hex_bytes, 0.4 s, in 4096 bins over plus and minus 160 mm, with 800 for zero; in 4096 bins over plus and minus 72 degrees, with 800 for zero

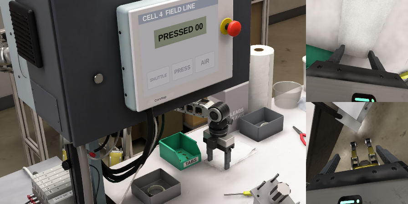R -416 817 1756, 0 100 0, -99 0 17, 110. L 181 1019 1545, -1 100 0, 67 1 -74, 72. Camera 1033, -3 44 90, 100 6 0

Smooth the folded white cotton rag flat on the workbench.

8007FF8008008008000008147FF7A37F37F47FF597
